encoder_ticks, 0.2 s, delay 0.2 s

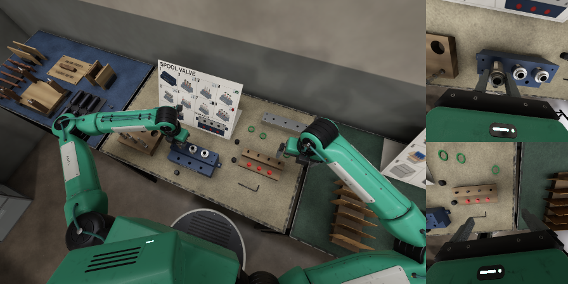R joints 100 58 -85 116 -79 100 -122, 504 -282 233, 0 0 -100, 0 -100 0, 110. L joints 85 49 -83 122 89 -95 65, 481 191 133, 0 0 -100, -13 -99 0, 36. Torso joints 593. Base. Camera 209 -113 942, 36 18 -92, 31 -95 -7
3191,2713,1078,3363,1148,3184,663,110,3019,2603,1107,3432,3063,972,2791,36,593,0,0,2048

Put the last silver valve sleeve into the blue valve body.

3191,2713,1078,3363,1148,3184,663,110,2983,2603,1088,3431,3018,999,2788,26,593,0,0,2048
